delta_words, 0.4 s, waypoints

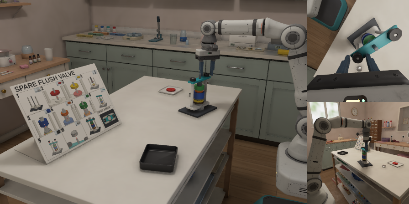R 266 412 1492, 0 100 0, -96 0 -27, 45. Base. Camera 597, 0 35 93, 100 0 0

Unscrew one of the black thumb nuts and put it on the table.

R up 1 near 1 tipaway 0 close 6 B500500500
